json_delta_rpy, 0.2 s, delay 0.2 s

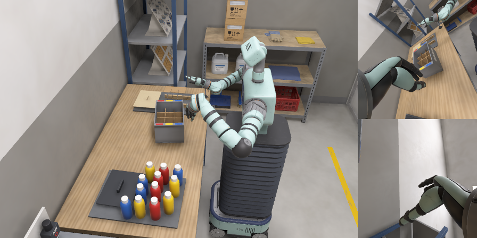R 438 -271 262, 94 -34 -3, 24 60 77, 61, tips 13 -11 103, 13 89 103, 5 37 62. L 366 275 342, 5 -5 -100, -49 87 -7, 12, tips 12 -27 105, 17 -52 105, 4 -51 106. Base. Camera 246 1574 1307, 11 -79 -60, -99 -13 -1

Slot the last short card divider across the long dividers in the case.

{"right": {"position": {"x": 11.9, "y": -23.5, "z": 0.2}, "rotation": {"roll": 4.3, "pitch": 6.6, "yaw": -0.8}, "grip": 0.75}, "left": {"position": {"x": 0.5, "y": -0.1, "z": -0.1}}}
